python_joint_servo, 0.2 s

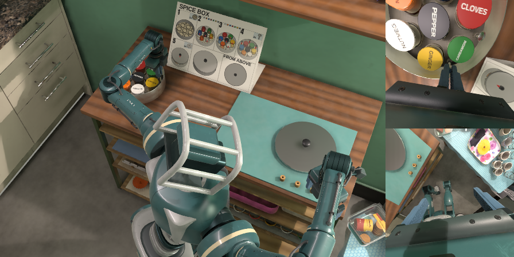R joints -14 139 43 107 141 -92 43, 351 -225 1132, 0 0 -100, 0 -100 0, 110. L joints 93 112 -93 80 -91 90 -88, 197 700 869, 0 0 -100, 83 57 0, 6. Torso joints 308. Base. Camera -203 -618 2348, 22 54 -81, 90 -43 -4
right.servo_j([-0.246, 2.431, 0.750, 1.865, 2.461, -1.599, 0.755])
right.gripper.move(0.110)
left.servo_j([1.631, 1.957, -1.616, 1.398, -1.592, 1.573, -1.529])
left.gripper.move(0.006)
torso.move(0.308)
base.move(0.000, 0.000, 0.000)

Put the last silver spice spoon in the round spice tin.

right.servo_j([-0.244, 2.433, 0.752, 1.859, 2.464, -1.605, 0.752])
left.servo_j([1.640, 1.957, -1.629, 1.398, -1.595, 1.570, -1.528])
left.gripper.move(0.000)
torso.move(0.305)
